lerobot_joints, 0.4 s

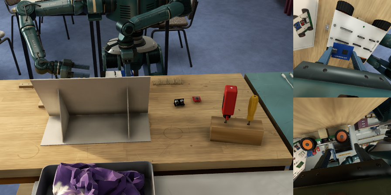R joints 41 90 -80 102 -7 66 -126, 316 -292 85, 9 97 -21, -100 9 0, 74. L joints 100 -10 -102 65 -75 82 -21, 453 -123 133, 0 1 -100, -100 7 1, 59. Torso joints 404. Base. Camera 1770 -355 844, -82 20 -54, 24 97 0
{"right_j1.pos": 41.3, "right_j2.pos": 89.9, "right_j3.pos": -80.3, "right_j4.pos": 102.3, "right_j5.pos": -6.7, "right_j6.pos": 65.9, "right_j7.pos": -126.5, "right_grip.pos": 68, "left_j1.pos": 99.9, "left_j2.pos": -10.2, "left_j3.pos": -101.8, "left_j4.pos": 64.8, "left_j5.pos": -75.1, "left_j6.pos": 82.5, "left_j7.pos": -21.1, "left_grip.pos": 54, "t1.pos": 404.0, "forward.pos": 0.0, "left.pos": 0.0, "turn_left.pos": 0.0}

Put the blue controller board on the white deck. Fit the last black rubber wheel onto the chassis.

{"right_j1.pos": 41.3, "right_j2.pos": 89.8, "right_j3.pos": -80.3, "right_j4.pos": 102.3, "right_j5.pos": -6.7, "right_j6.pos": 65.9, "right_j7.pos": -126.5, "right_grip.pos": 68, "left_j1.pos": 96.5, "left_j2.pos": -17.0, "left_j3.pos": -102.4, "left_j4.pos": 56.3, "left_j5.pos": -76.4, "left_j6.pos": 81.6, "left_j7.pos": -28.2, "left_grip.pos": 45, "t1.pos": 404.0, "forward.pos": 0.1, "left.pos": 0.0, "turn_left.pos": 0.0}
